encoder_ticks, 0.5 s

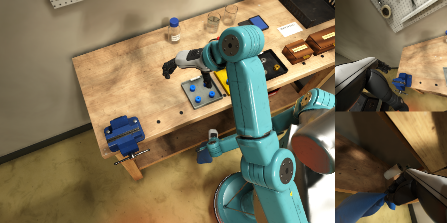R joints 18 5 -41 74 -25 -100 112, 382 -204 594, -9 -9 -99, 25 -97 6, 0, tips 14 38 125, 22 48 125, 5 48 125. L joints 148 -17 -82 23 -90 102 -139, 510 -49 1362, 0 0 -100, -100 0 0, 96, tips 15 12 123, 21 -106 124, 4 -106 125. Torso joints 267. Camera 406 324 1919, 19 -41 -89, -93 -37 -3
2258,2106,1583,2886,1768,911,3327,0,14,38,125,22,48,125,5,48,125,3726,1852,1118,2313,1021,3205,468,96,15,12,123,21,-106,124,4,-106,125,267

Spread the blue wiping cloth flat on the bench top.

2243,2131,1556,2943,1754,916,3296,0,21,77,104,18,23,111,5,36,118,3719,1867,1116,2341,1020,3203,395,84,15,1,124,21,-95,125,4,-95,125,267
